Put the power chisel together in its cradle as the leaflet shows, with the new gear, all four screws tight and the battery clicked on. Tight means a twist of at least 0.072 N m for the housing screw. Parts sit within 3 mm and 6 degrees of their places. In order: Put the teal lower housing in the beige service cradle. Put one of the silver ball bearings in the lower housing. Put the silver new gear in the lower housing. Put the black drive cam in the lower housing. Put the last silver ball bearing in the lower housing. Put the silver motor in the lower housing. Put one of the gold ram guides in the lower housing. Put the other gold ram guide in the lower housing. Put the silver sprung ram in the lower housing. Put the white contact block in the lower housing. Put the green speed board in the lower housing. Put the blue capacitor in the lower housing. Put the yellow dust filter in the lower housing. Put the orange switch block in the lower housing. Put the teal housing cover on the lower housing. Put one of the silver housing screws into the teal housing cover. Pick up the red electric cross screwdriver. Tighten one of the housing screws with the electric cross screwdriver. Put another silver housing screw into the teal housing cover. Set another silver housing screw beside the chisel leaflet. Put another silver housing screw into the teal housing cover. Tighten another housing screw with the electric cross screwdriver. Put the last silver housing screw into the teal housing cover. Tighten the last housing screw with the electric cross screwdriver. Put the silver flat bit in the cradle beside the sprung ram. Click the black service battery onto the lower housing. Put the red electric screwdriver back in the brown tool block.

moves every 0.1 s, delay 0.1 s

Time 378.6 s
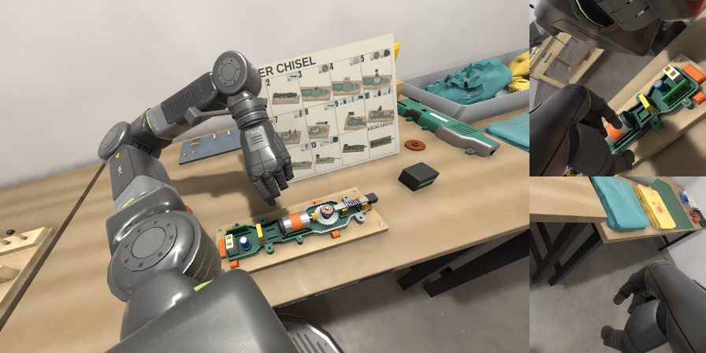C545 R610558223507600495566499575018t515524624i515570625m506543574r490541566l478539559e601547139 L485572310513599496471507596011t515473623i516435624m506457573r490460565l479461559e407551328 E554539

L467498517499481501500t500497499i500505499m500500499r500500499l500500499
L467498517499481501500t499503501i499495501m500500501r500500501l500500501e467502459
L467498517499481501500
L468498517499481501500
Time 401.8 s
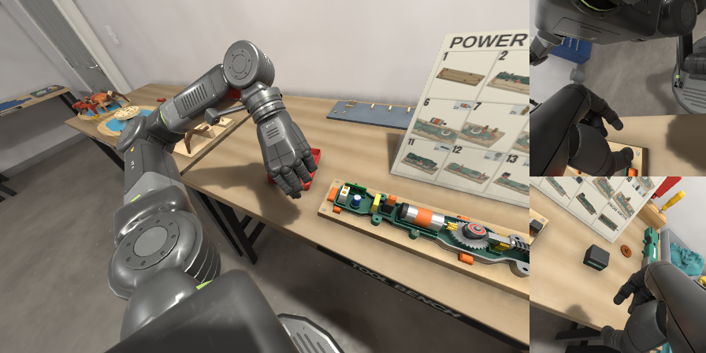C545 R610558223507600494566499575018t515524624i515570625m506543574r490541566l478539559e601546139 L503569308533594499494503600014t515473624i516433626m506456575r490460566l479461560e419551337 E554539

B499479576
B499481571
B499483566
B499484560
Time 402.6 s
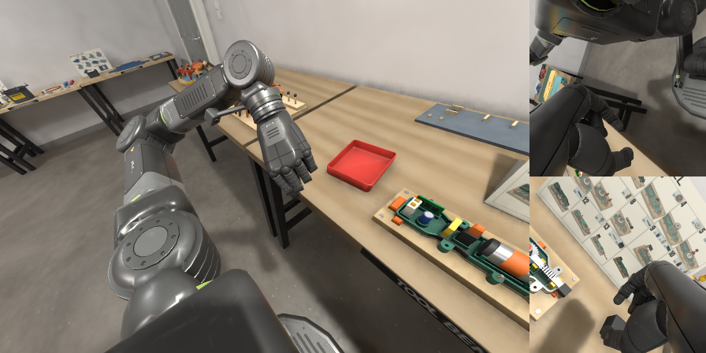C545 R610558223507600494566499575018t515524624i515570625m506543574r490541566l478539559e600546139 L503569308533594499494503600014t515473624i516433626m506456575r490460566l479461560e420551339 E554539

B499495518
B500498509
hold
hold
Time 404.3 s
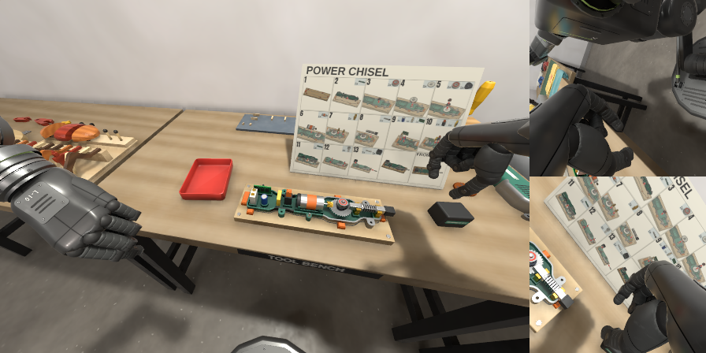C543 R562559316509600503472499596018t515524624i515570625m506543574r490541566l478539559e628548263 L433570271518594527413503548014t515473624i516433626m506456575r490460566l479461560e363552216 E496531

E355481
E378484
E405487
E437491
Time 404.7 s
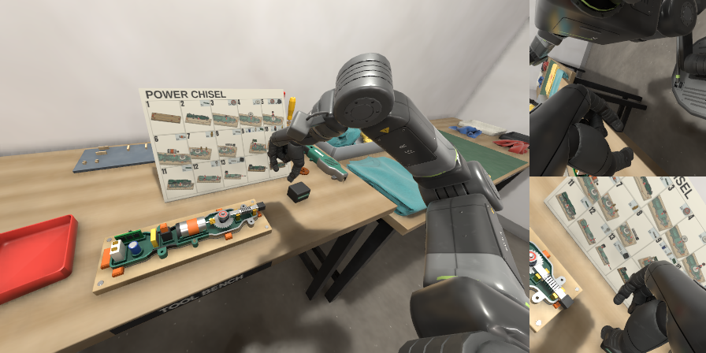C536 R505562334506600507425499567018t515524624i515570625m506543574r490541566l478539559e589550324 L420573228501594533400503495014t515473624i516433626m506456575r490460566l479461560e389555144 E464527

hold
hold
hold
hold
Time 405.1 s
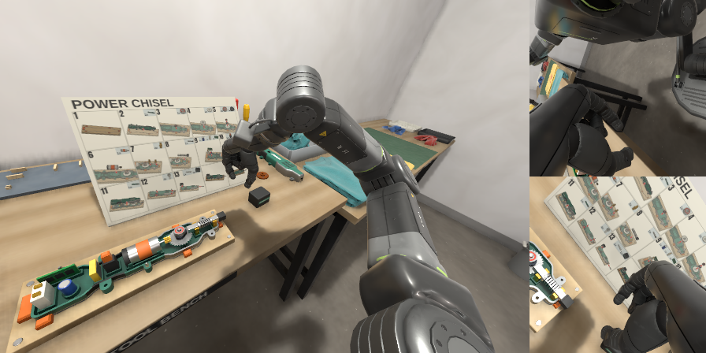C534 R493562334505600508418499557018t515524624i515570625m506543574r490541566l478539559e577551334 L420573219497594533401503483014t515473624i516433626m506456575r490460566l479461560e400556132 E457526

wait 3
Rt500499501i500501501m500500501
Rt500491502i501510503m499501510
Rt500479502i502522502m498514535
Rt500470499i506529499m498537547
Rt500473497i505523497m499557537
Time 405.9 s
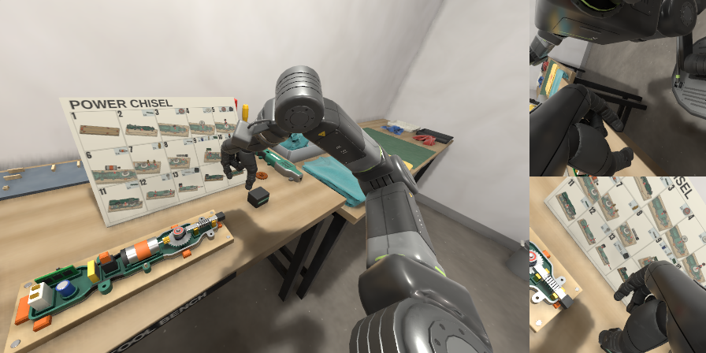C534 R493562334505600508418499557055t515504626i518593627m504556610r490541566l478539559e577551334 L420573219497594533401503483014t515473624i516433626m506456575r490460566l479461560e400556132 E457526

Ri506513497m502543516
Rm502526501
Rm502512499
hold
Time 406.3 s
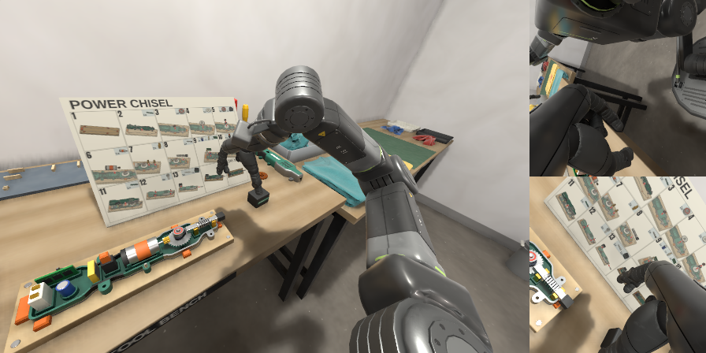C534 R493562334505600508418499557096t515488623i524605624m506601625r490541566l478539559e577551334 L420573219497594533401503483014t515473624i516433626m506456575r490460566l479461560e400556132 E457526

hold
hold
R505500507500504500500t500506501i500498500m500497500
R509501514500509501500t500509501i500492501m500492500
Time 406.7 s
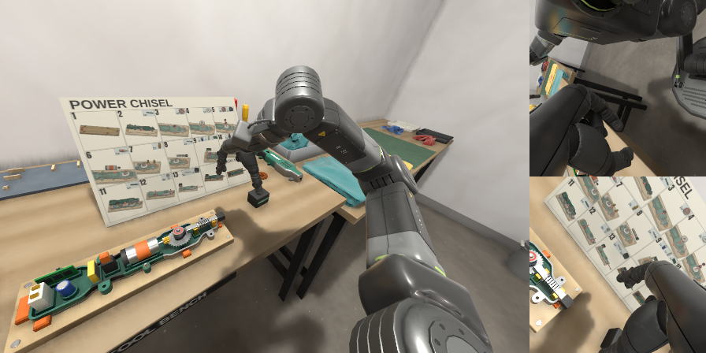C534 R493563335505600508419499559096t515489623i524605625m507606625r490541566l478539559e577551334 L420574219497594533401503483014t515473624i516433626m506456575r490460566l479461560e400556132 E457526

R512502522500514501500t500508501i500493501m500488500
R514502526500517501500t500506500i500494500m500494500
R515502528499518501500t500504500i500495500m500495500
R516501530500518502500t500502500i500499500m500498500
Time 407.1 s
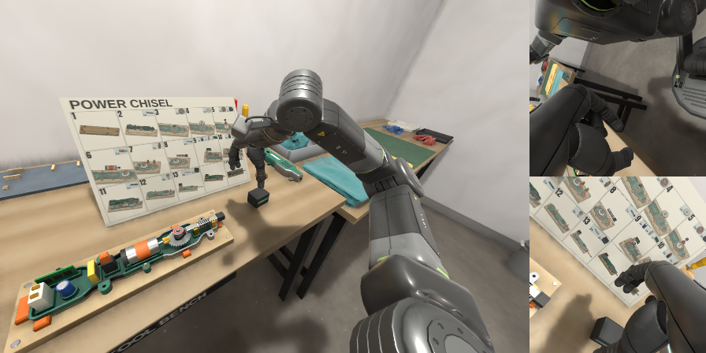C534 R498564345505600506434499575081t515499624i524595625m507596625r490541566l478539559e581552333 L420573219497594533401503483014t515473624i516433626m506456575r490460566l479461560e400556132 E457526

R516501530500518502500t500507501i500497501m500494500r500500499l501500499
R516501528500518501500t500501500i500498500m500499500r500500501l501500500
R516501528500518501500i500498500
R516501529500518501500r500500501l500500501
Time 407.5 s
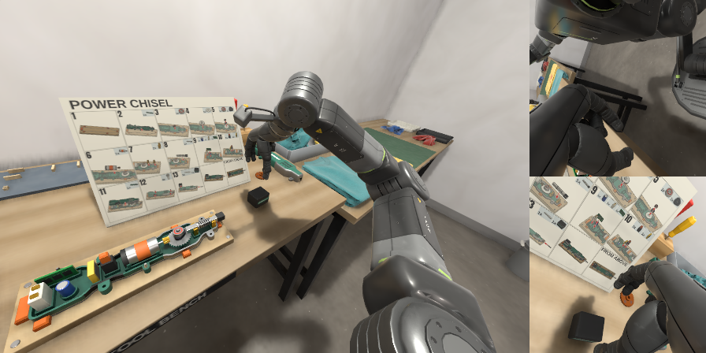C534 R504564357504600504456498590076t515502624i524593626m507593625r490540566l479539559e583553332 L420573219497594533401503483014t515473624i516433626m506456575r490460566l479461560e400556132 E457526

R516501530500518501500
R516502530500519501500t500499500
R517502529500518501500
R517502528500518501500
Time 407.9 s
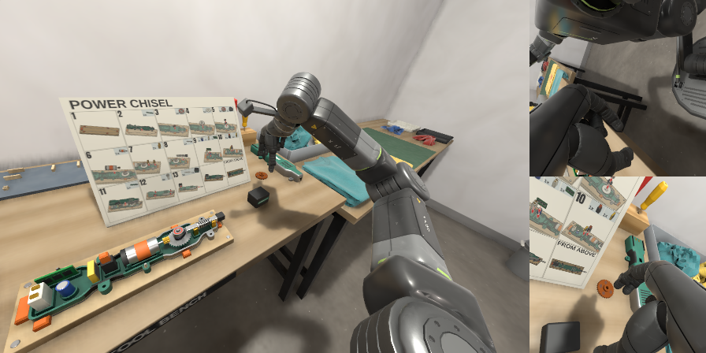C534 R512566371503600502484499599078t515500624i524593626m507593625r490540566l479539560e583554332 L420573218497594533401503483014t515473624i516433626m506456575r490460566l479461560e400556131 E457526

R517501527500518501500
R516501527500518501500
R516501528500518501500
R515502529500518501500
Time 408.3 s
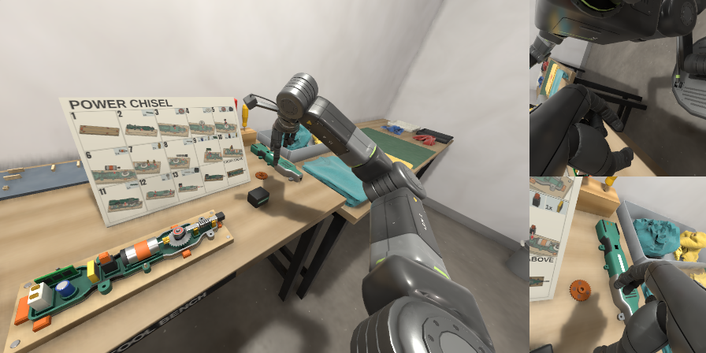C534 R517566382501600501507499600078t515500624i524593626m507593625r490540566l479539560e581554333 L420573218497594533401503483014t515473624i516433626m506456575r490460566l479461560e400556132 E457526

R513504529501518501500
R510505528501518501500e488497505
R506508529500519500500
R504510530500519500500
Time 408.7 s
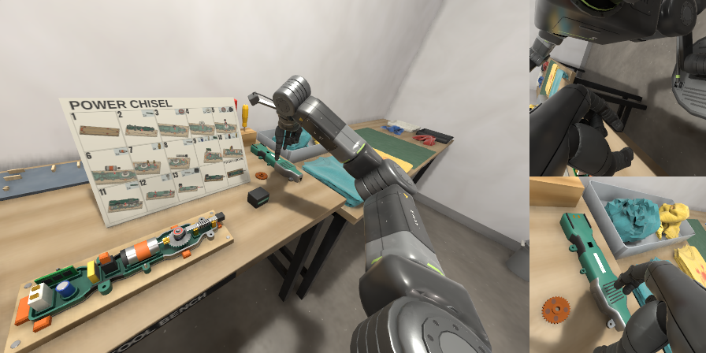C534 R521570396500600500537500593078t515500624i524593626m507593625r490540566l479539560e575554335 L420574219497594533401503483014t515473624i516433626m506456575r490460566l479461560e399556132 E457526

R503513530501518500500
R503513531501518500500
R503513532501518500500
R503512533501518500500
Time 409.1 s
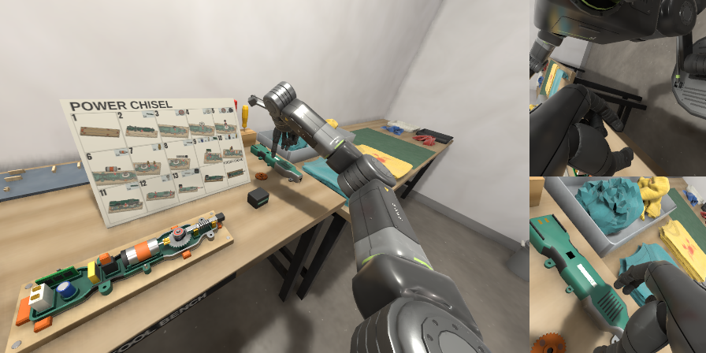C534 R522575408500600500557500582078t515500624i524593626m507593625r490540566l479539560e564554338 L420574219497594533401503483014t515473624i516433626m506456575r490460566l479461560e400556131 E457526

R503513534501518500500
R502513532501518500500
R502510525501514500500
R502506517501509499500
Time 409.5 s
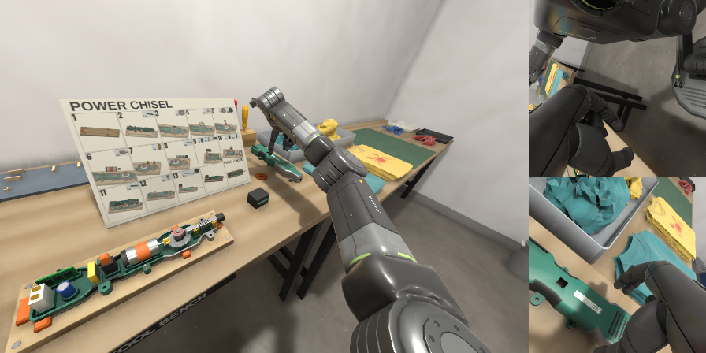C534 R523581421500600499575500566078t515500624i524593626m507593625r490540566l479539560e547552340 L420574219497594533401503483014t515473624i516433626m506456575r490460566l479461560e400556131 E457526

R502501508501504499500
R501499502501501500500
hold
hold
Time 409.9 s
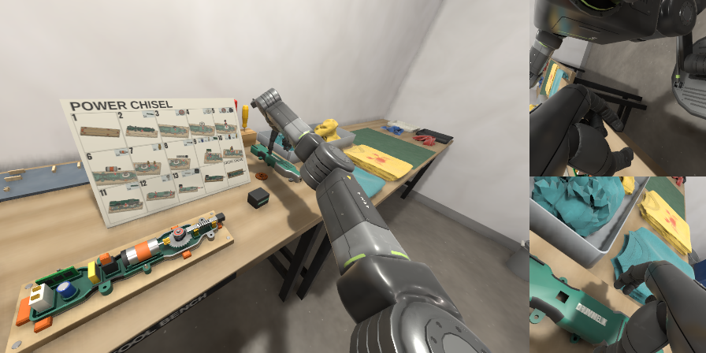C534 R524582423501600500578499563078t515500624i524593626m507593625r490540566l479539560e543551340 L420574219497594533401503483014t515473624i516433626m506456575r490460566l479461560e400556131 E457526

hold
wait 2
R499499498
hold
hold
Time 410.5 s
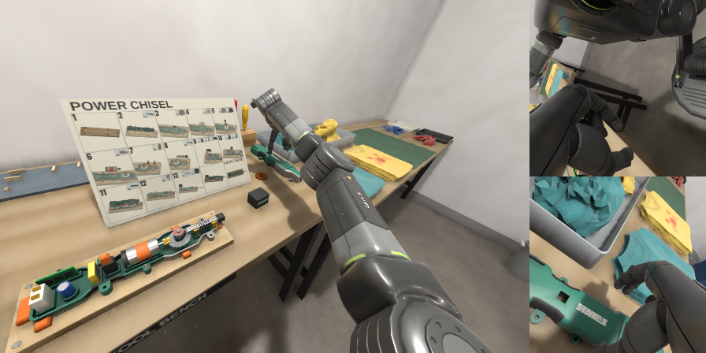C534 R523582423501600500577499563078t515500624i524593626m507593625r490540566l479539560e543551340 L420574219497594533401503483014t515473624i516433626m506456575r490460566l479461560e400556131 E457526

hold
R501505499
R501512499
R501518500
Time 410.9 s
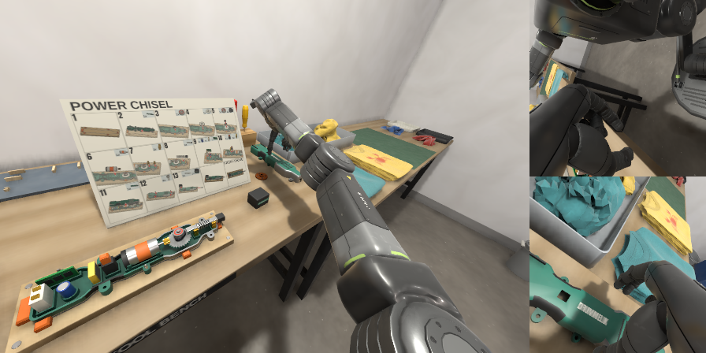C534 R523584423501600500577499563078t515500624i524593626m507593625r490540566l479539560e544553340 L420574219497594533401503483014t515473624i516433626m506456575r490460566l479461560e400556131 E457526

R500520500
R500521500
R500520501
R500515500
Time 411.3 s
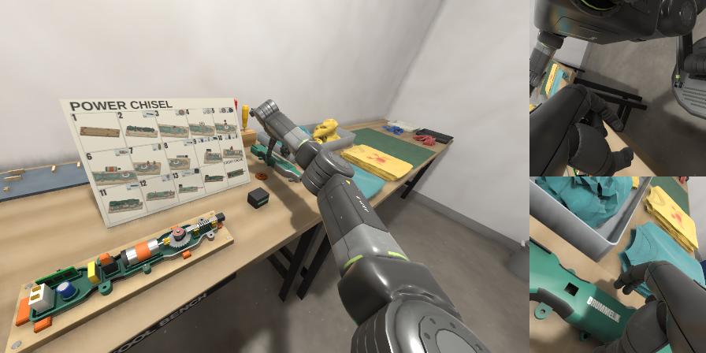C534 R523593423501600500577499563078t515500624i524593626m507593625r490540566l479539560e545557340 L420574219497594533401503483014t515473624i516433626m506456575r490460566l479461560e400556131 E457526

R501510499
R501504499
hold
hold
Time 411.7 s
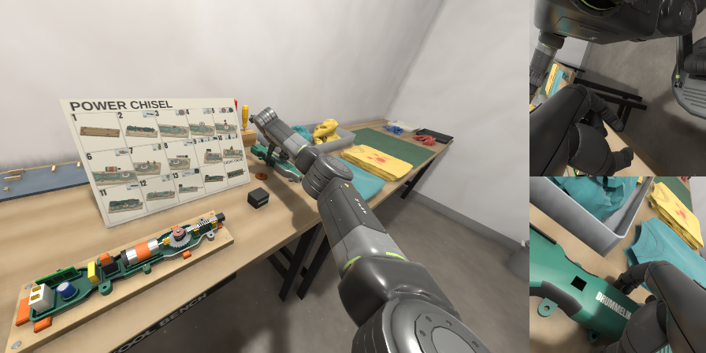C534 R523597424501600500577499563078t515500624i524593626m507593625r490540566l479539560e546558340 L420574219497594533401503483014t515473624i516433626m506456575r490460566l479461560e400556131 E457526

hold
Rt500506500i500496500m500495500
hold
Ri500496500m500495500
Rt500505500i500496500m500495500
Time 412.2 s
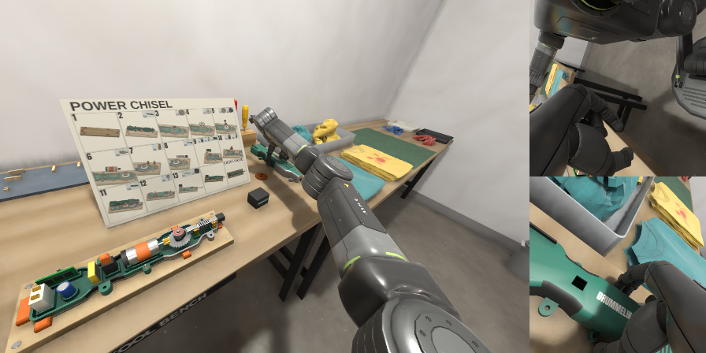C534 R523597424501600500577499563068t515505624i524589626m506589625r490540566l479539560e545558340 L420574219497594533401503483014t515473624i516433626m506456575r490460566l479461560e400556131 E457526

Rt500505500i500496500m500495500
Rt500505500i500496500m500495500
Rt500505500i500496500m500495500
Rt500505500i500496500m500495500
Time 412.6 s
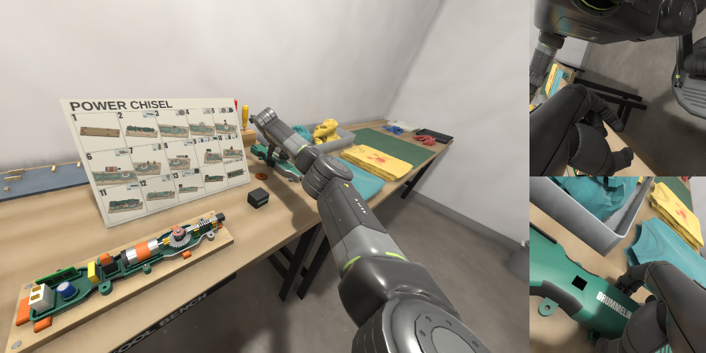C534 R523597424501600500577499563057t515511624i524584626m506582625r490540566l479539560e545558340 L420574219497594533401503483014t515473624i516433626m506456575r490460566l479461560e400556131 E457526

Rt500504500i500496500m500495500
Rt500504500i500495500m500501500
Rt500499500i500495500
Rt499500500i500500499m500499500
Rt500510499i500496499m500494499r500500498l500500499
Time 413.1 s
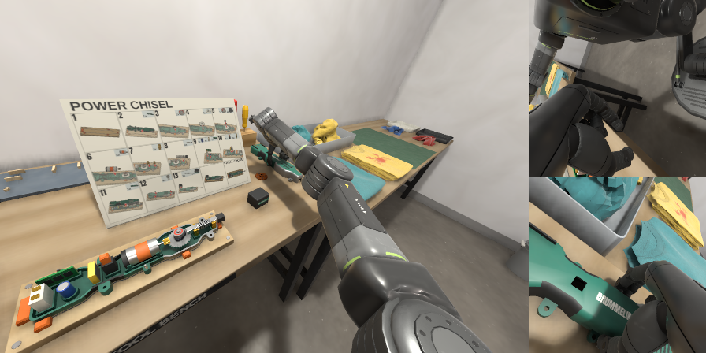C534 R523597424501600500577499563053t515512624i524580626m506581625r490540566l479539560e545558340 L420574219497594533401503483014t515473624i516433626m506456575r490460566l479461560e400556131 E457526

Rt501521497i499492499m500489498r500500497l500500497
Rt502527495i499488499m499487497r500500497
Ri499488499r500500497l501500497
Rt502526494i499486498m499486497r500500497l501501497
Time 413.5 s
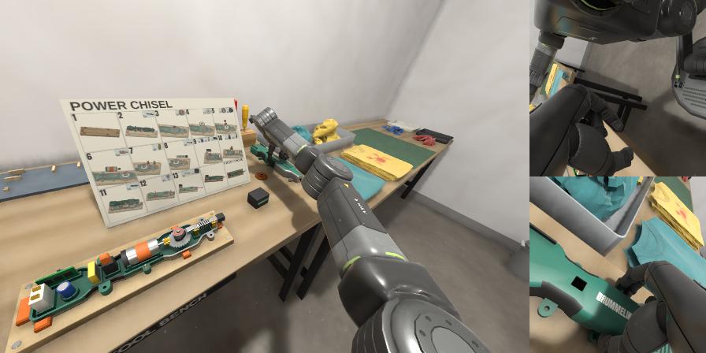C534 R523597424501600500577499563048t515515624i524579625m506579625r490540563l479539557e545558340 L420574219497594533401503483014t515473624i516433626m506456575r490460566l479461560e400556131 E457526

R501497499r500500497
R501495499r500500497l500500498
R501490499r500501497l500500498
R500485499
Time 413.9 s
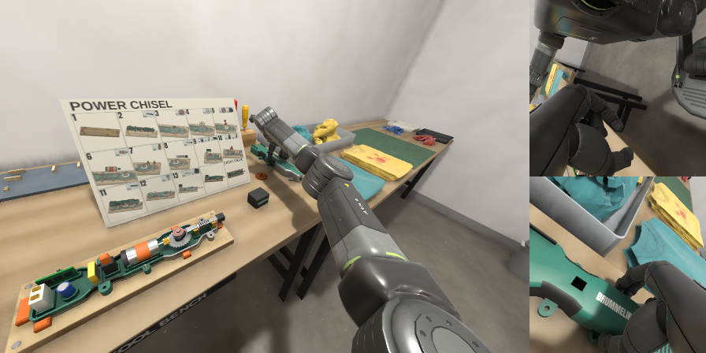C534 R523595424501600500577499563048t515516624i524579625m506579625r490541559l479540553e545558340 L420574219497594533401503483014t515473624i516433626m506456575r490460566l479461560e400556131 E457526

R500482498r500501497l500501498
R500479498
R501479498
R500480498r500501499l500501499
